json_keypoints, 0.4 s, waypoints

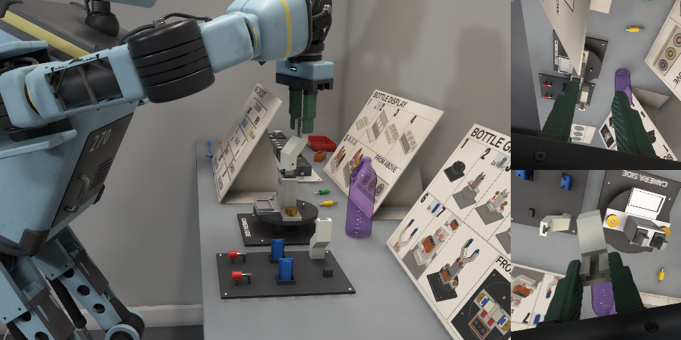R 539 -128 259, 2 7 -100, -63 77 4, 26. L 500 212 364, 7 -37 -93, 98 19 0, 33. Base. Camera 527 -1025 425, -8 96 -28, 100 9 3
{"right": {"points": [536.9, -135.6, 378.5, 553.5, -145.3, 257.9, 524.8, -110.0, 259.7]}, "left": {"points": [491.9, 255.9, 475.6, 526.6, 217.0, 364.3, 474.1, 206.9, 364.2]}, "base": [0.0, 0.0, 0.000]}

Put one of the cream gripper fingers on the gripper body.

{"right": {"points": [515.5, -43.2, 388.7, 526.2, -42.0, 268.8, 506.8, -37.0, 268.7]}, "left": {"points": [492.1, 256.0, 475.4, 526.8, 217.0, 364.1, 474.3, 206.9, 364.0]}, "base": [0.1, 0.1, 0.000]}
